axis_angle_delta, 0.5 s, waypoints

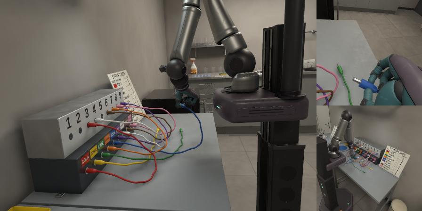R 281 -131 168, 25 -27 -93, -73 -69 0, 2, tips 18 34 106, 19 58 108, 6 45 63, -10 43 56, -22 41 51. Base. Camera 313 925 416, 7 -97 -21, -100 -6 -7

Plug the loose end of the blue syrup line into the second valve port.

position: 13.2 15.8 2.1; rotation: -0.04 -0.10 0.99 19.6; gripper: 0.0; thumb: 0.2 1.6 -0.9; index: 0.3 -1.6 -1.0; middle: 0.0 0.0 0.0; ring: 0.0 0.0 0.0; little: 0.0 0.0 0.0
base: 0.0 0.0 0.0
